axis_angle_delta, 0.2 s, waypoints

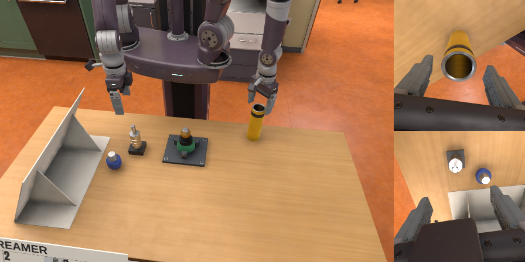R 326 -68 267, 0 0 -100, 97 26 0, 94. L 100 389 180, 0 0 -100, -57 -82 0, 80. Base. Camera 978 395 893, -67 -20 -71, -29 96 1

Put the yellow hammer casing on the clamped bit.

right position: 0.0 -0.1 -0.4; rotation: 0.63 -0.78 0.02 0.2
left position: -0.1 -0.1 -0.4; rotation: -0.63 0.44 -0.64 0.3
base: 0.1 0.0 0.0
